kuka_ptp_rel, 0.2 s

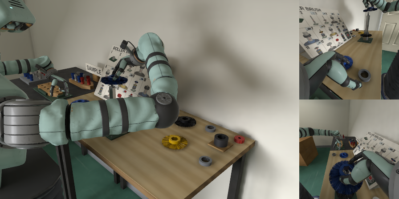R joints 89 51 -44 92 145 -86 40, 485 -18 247, -55 33 -77, 52 86 -1, 24, tips 13 15 104, 14 65 105, 6 38 53. L joints 20 82 -8 84 163 -96 -3, 435 403 62, -42 -49 -76, -77 64 0, 42, tips 13 -2 104, 13 -76 105, 5 -37 62. Torso joints 156. Base. Camera -31 -766 537, 63 67 -39, 73 -68 0

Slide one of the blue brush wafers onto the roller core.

R: PTP_REL {A1 0.86, A2 -1.73, A3 -0.61, A4 -1.12, A5 -1.09, A6 0.54, A7 0.29}
R: GRIP(8.8)
R: SET_index({index_x 0.1, index_y -1.0, index_z -0.5})
L: PTP_REL {A1 -0.05, A2 0.03, A3 0.04, A4 0.08, A5 -0.02, A6 0.06, A7 0.01}
